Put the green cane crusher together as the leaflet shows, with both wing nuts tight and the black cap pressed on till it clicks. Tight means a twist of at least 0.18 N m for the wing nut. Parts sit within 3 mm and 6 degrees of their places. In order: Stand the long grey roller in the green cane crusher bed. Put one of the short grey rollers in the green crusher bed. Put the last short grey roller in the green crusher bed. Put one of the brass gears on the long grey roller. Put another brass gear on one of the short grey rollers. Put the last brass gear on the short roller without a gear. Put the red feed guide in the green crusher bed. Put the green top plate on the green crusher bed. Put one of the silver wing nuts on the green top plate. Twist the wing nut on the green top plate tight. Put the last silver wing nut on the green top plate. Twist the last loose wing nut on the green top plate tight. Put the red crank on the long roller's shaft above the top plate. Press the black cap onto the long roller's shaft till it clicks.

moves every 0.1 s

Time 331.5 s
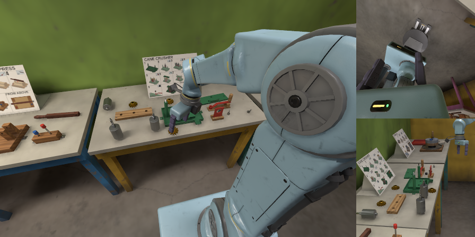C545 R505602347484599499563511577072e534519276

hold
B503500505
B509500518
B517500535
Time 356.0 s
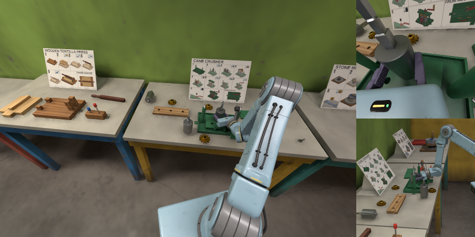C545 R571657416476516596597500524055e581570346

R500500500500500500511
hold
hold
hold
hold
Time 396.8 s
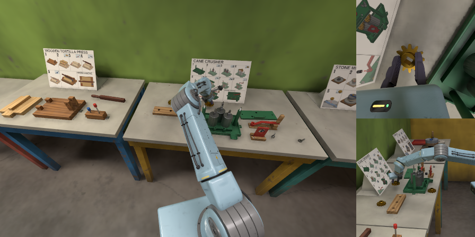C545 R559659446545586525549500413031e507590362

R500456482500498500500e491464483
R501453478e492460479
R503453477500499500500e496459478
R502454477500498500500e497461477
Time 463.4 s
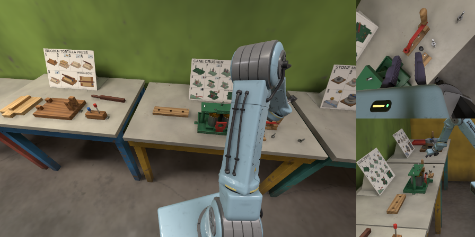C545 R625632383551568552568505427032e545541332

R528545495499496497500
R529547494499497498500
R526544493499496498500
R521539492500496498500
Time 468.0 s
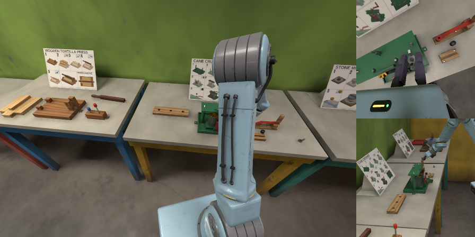C545 R586625395526567569593500464017e531533322

R446501513500487500500
R445502513500488500500
R446505513500490500500
R447508513500493500500
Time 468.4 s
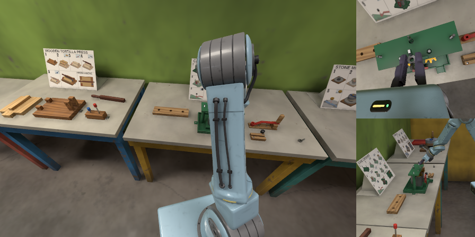C545 R562627401515567573598500480017e522533320

R447510512500494500500
R454508510500495500500
R462505507500496500500
R472503505
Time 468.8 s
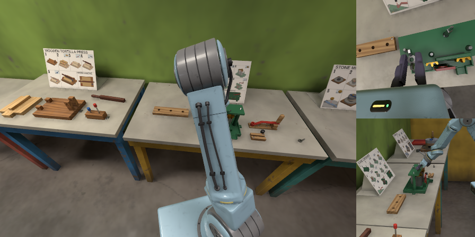C545 R543630405510567573599500487017e511536320

R483503504500499500500
R492502503
hold
hold
hold
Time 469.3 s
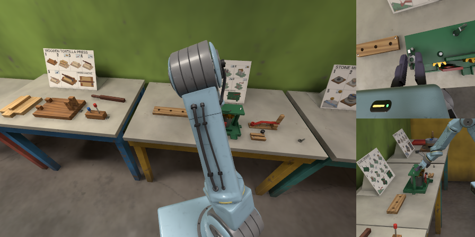C545 R540631406510567573599500487017e508537320

hold
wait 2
R500499508
R501499515
R501502516
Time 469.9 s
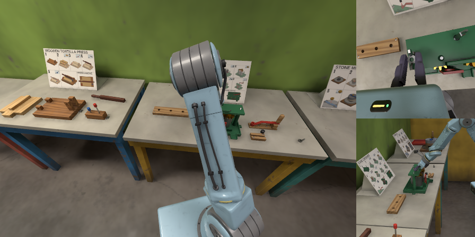C545 R540630410510567573599500487017e509537322

R501503512
R500502507
hold
hold
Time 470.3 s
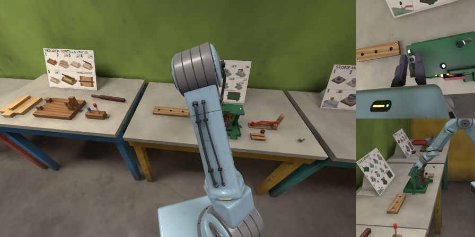C545 R540631413510567573599500487017e509539325

hold
R500501499
R500502499
R499503500
R500504500
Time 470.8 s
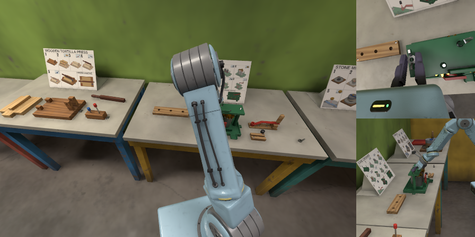C545 R540632413510567573599500487017e508539325

R500505500
R500505500
R500500500
hold
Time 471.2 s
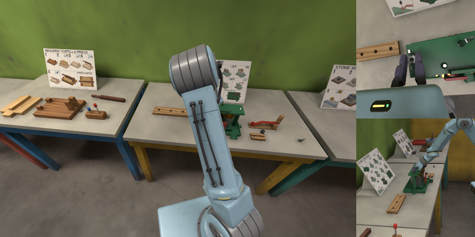C545 R540632413510567574599500487017e508540325

hold
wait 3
R501501499
R501503499
R501505499
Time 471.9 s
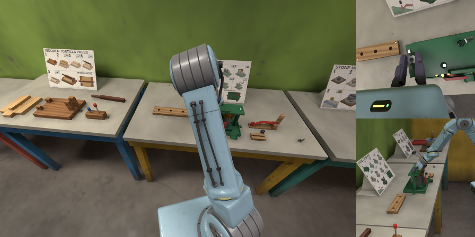C545 R540632413509567574599500487017e508540326

R500500500
R501500500
hold
R500500500
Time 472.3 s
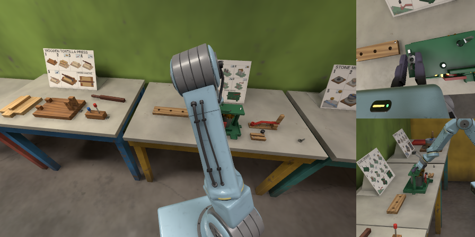C545 R541633413510567573599500487017e508540325

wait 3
R501501500
R501502500
R500502500
R500502500
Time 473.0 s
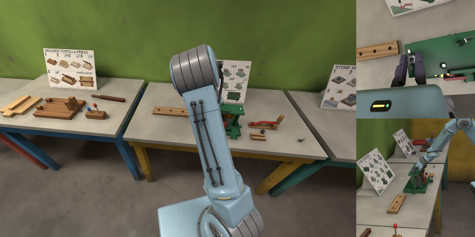C545 R541633413510567573599500487017e508540326

R500502500
R500502500
R500502500
R500502500
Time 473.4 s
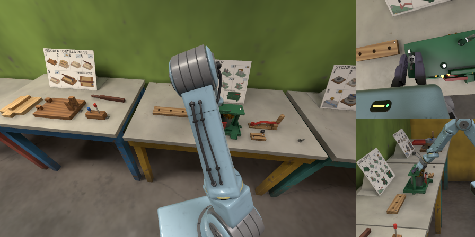C545 R541634413510567573599500487017e508541326

R500502500
R500503500
hold
R500503500
hold
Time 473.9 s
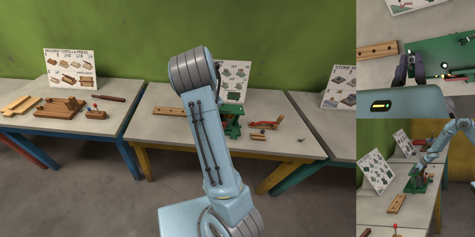C545 R541634413509567574599500487017e507541327

hold
R500502500
R500502501
hold
R501503501
R501502500
hold
R501503499
R500503499
R500502499
